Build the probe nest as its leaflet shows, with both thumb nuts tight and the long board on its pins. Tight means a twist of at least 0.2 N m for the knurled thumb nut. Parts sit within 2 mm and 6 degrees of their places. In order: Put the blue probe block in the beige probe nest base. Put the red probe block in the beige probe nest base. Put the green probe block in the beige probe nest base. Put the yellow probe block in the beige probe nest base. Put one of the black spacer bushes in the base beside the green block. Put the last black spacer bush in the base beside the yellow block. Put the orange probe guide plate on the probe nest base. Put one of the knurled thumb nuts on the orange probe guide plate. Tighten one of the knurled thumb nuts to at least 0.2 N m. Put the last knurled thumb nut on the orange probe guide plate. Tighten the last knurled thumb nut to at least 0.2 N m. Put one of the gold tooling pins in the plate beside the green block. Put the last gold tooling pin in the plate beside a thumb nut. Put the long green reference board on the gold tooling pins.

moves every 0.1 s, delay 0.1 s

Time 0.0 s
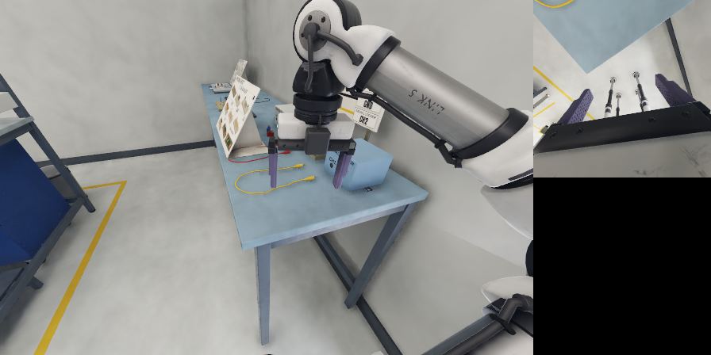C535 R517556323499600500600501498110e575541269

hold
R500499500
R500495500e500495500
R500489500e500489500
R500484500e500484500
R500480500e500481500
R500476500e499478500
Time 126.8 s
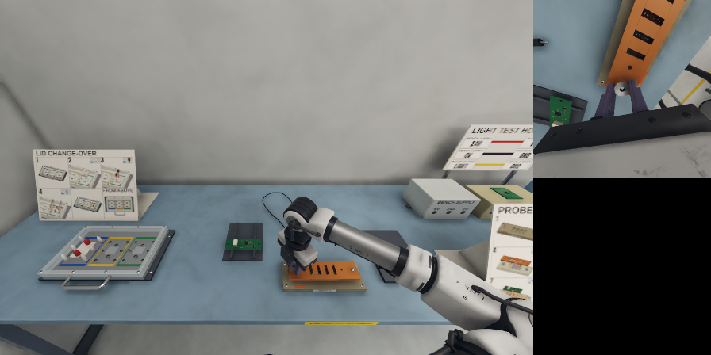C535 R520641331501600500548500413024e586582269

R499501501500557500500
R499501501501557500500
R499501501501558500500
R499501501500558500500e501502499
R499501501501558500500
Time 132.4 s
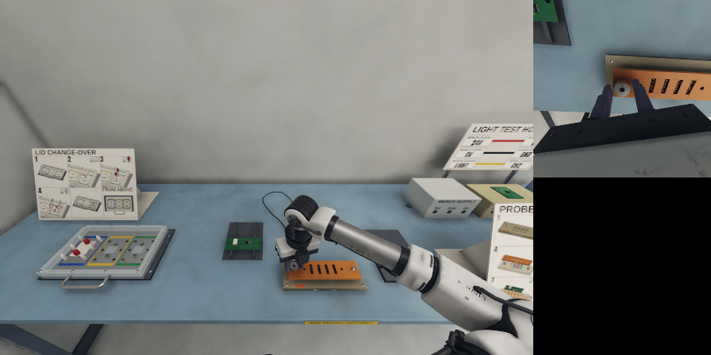C535 R520640331500600500593500536035e586582269

hold
hold
hold
hold
R500500500500513500500
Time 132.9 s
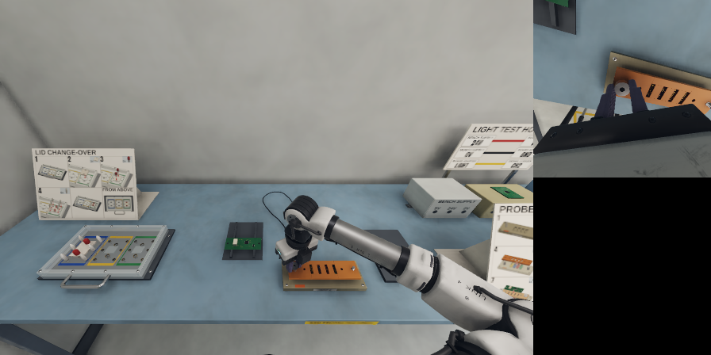C535 R520640331500600500589500546024e586582269

R500500500500536500500e500503501
R500500500500552500500
R500500500500557500500
R500500500500557500500
R500500500500557500500
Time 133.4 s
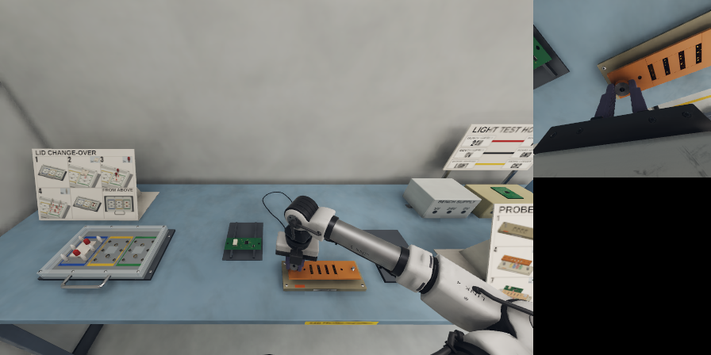C535 R520640331500600500595500470024e586583269

R500500500500557500500
R499500500500558500500e501501499
R499500500500558500500
R499500500500557500500
R499500501500557500500
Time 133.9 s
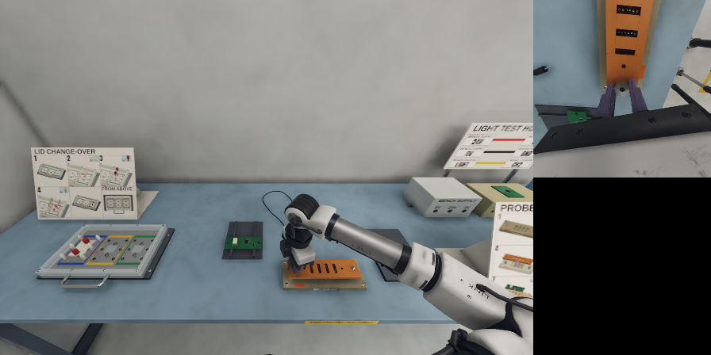C535 R520639330500600500519500402024e586580269

R499500501500557500500e500500501
R499500501500557500500
R499500501500558500500
R499500501500558500500
R499500501500557500500e500499500
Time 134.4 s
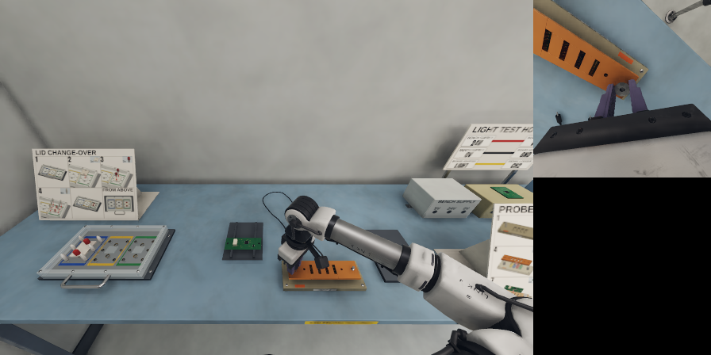C535 R520640330500600500423500436024e586580269

R499500501500557500500
R499500502500558499500e501499501
R500500502500558499500
R500500502501557500500
R500500502501557499500e500500501
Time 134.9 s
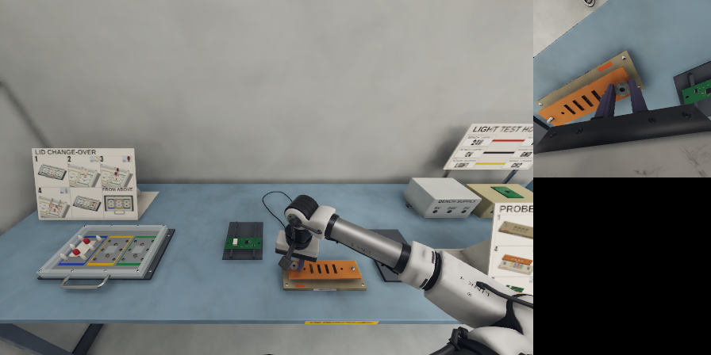C535 R520640330500600499407500537024e586579269

R500500502500558499500
R500500501501558500500
R500500501501557499500
R500500501500557499500
R500500501500558500500
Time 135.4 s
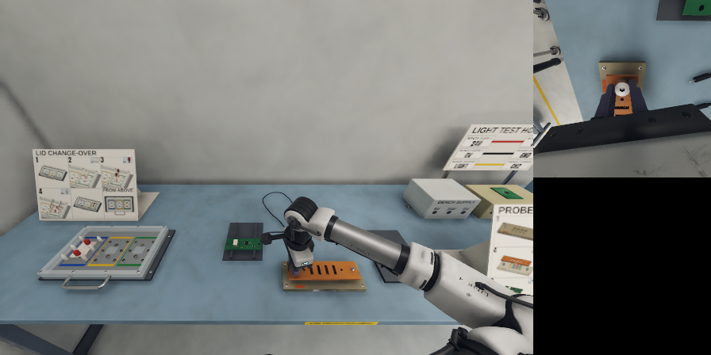C535 R519641330500600500488500599024e586579269

R501500501500545500500
R501500501500522500500
hold
hold
R500500501500500500515
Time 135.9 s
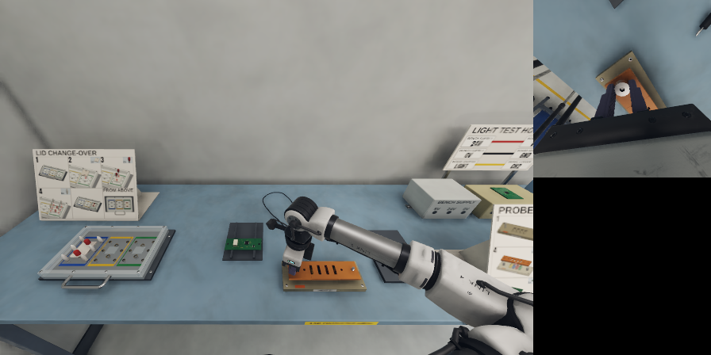C535 R520641331500600500539500592024e586578269

R500500501500500500511
hold
hold
R500500500500499500500
hold
R500500499500496500500
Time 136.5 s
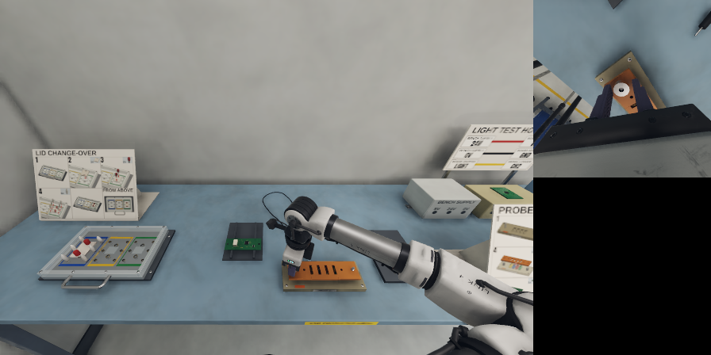C535 R519641331500600500539500592035e586578269

R500500500500476500500
R500500500500455500500e500505500
R500500500500446500500
R500500500500444500500
R501500500500443500500
